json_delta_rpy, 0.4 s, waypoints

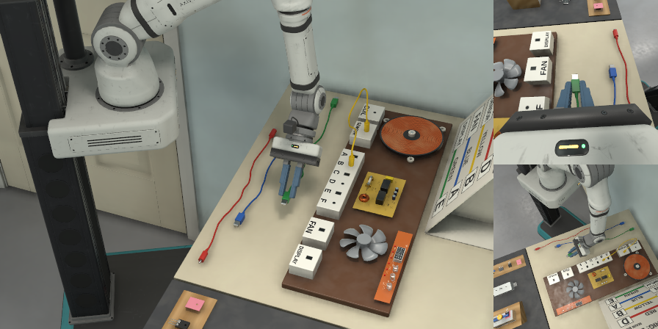R 410 -247 74, -30 -64 -71, -90 43 0, 15. Base. Camera 227 -1627 1399, 5 75 -66, 99 -10 -4

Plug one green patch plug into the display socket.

{"arm": {"position": {"x": 0.3, "y": -1.9, "z": 5.5}, "rotation": {"roll": 1.1, "pitch": -1.9, "yaw": 0.2}, "grip": 0.00}, "base": {"forward": -0.2, "left": 0.0, "turn_left": 0.0}}
